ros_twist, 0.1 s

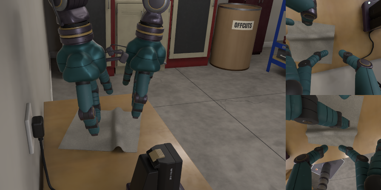R 673 220 948, 10 9 -99, 52 -86 -2, 42, tips 0 -37 232, 37 164 207, 0 34 235, -37 164 207. L 711 400 970, -14 -6 -99, -51 86 2, 41, tips 0 37 232, 37 -165 206, 0 -33 235, -37 -165 206. Camera 271 975 1389, 41 -81 -42, -88 -46 4

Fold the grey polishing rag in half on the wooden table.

right_twist: {linear: {x: 0.001, y: 0.013, z: -0.016}, angular: {x: 0.03, y: 0.00, z: -0.29}}
right_gripper: {position: 0.042}
right_thumb: {thumb_x: 0.000, thumb_y: 0.000, thumb_z: 0.000}
right_index: {index_x: 0.000, index_y: 0.000, index_z: 0.000}
right_middle: {middle_x: 0.000, middle_y: 0.000, middle_z: 0.000}
right_ring: {ring_x: 0.000, ring_y: 0.000, ring_z: 0.000}
left_twist: {linear: {x: 0.007, y: -0.002, z: -0.011}, angular: {x: -0.03, y: 0.00, z: -0.24}}
left_gripper: {position: 0.041}
left_thumb: {thumb_x: 0.000, thumb_y: 0.000, thumb_z: 0.000}
left_index: {index_x: 0.000, index_y: 0.000, index_z: 0.000}
left_middle: {middle_x: 0.000, middle_y: 0.000, middle_z: 0.000}
left_ring: {ring_x: 0.000, ring_y: 0.000, ring_z: 0.000}
